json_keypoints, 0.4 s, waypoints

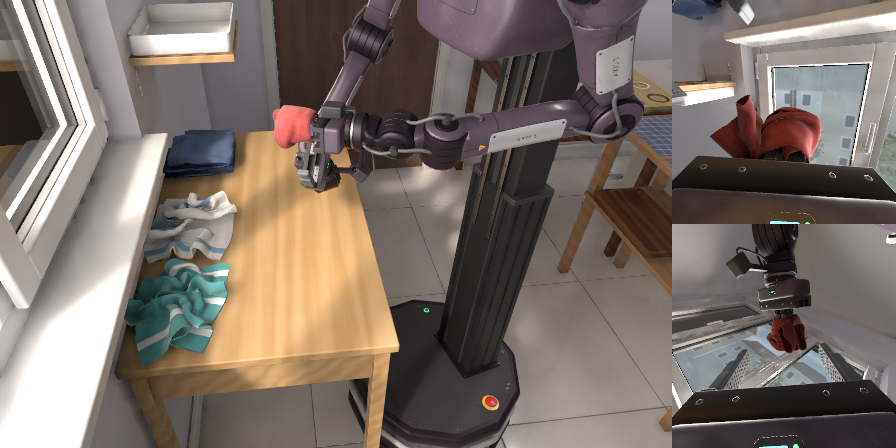R 360 -80 1053, 35 55 76, -42 -63 65, 94. L 422 -33 1144, 80 -60 -5, 60 79 10, 4. Base. Camera 633 753 1577, -29 -72 -64, -93 37 0
{"right": {"points": [317.4, -145.3, 961.6, 383.6, -43.6, 1015.5, 336.2, -115.6, 1089.6]}, "left": {"points": [326.6, 39.8, 1149.9, 429.3, -23.1, 1144.8, 414.9, -42.0, 1142.5]}, "base": [0.0, 0.0, 0.000]}

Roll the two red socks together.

{"right": {"points": [348.4, -102.9, 966.1, 409.6, -16.7, 1047.8, 348.1, -102.7, 1099.7]}, "left": {"points": [333.0, 38.1, 1177.9, 434.5, -26.5, 1173.3, 422.4, -42.4, 1172.1]}}
